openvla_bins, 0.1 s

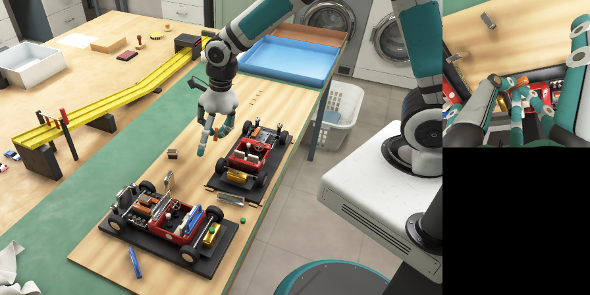R -13 -45 978, -7 76 65, 100 8 0, 9, tips 0 -12 146, 111 -36 130, 6 10 146, -7 10 147, -112 -36 129. Base. Camera 730, 0 -76 -65

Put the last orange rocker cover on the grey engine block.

148 124 133 128 139 137 0 128 128 128 128 128 128 128 128 128 128 128 128 128 128 128 128 128 128
